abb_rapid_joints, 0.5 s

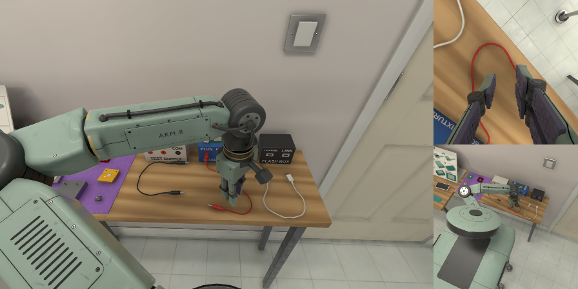R joints -63 108 74 133 -113 -88 -118, 550 -46 76, 0 0 -100, -71 70 0, 27. Torso joints 579. Base. Head 0 41. Camera 240 0 516, 75 0 -66, 0 -100 0
MoveAbsJ [-63.3,107.6,74.4,133.4,-113.4,-88.5,-117.8], vmax, fine, tool0;
g_MoveTo 26.6;
Set_torso [578.9];
Set_base [0.0,0.0,0.0];
Set_head [0.0,41.3];

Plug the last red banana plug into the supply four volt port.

MoveAbsJ [-67.8,108.8,77.0,135.0,-112.3,-85.6,-133.8], vmax, fine, tool0;
Set_base [0.0,0.1,0.0];
Set_head [-0.1,41.3];
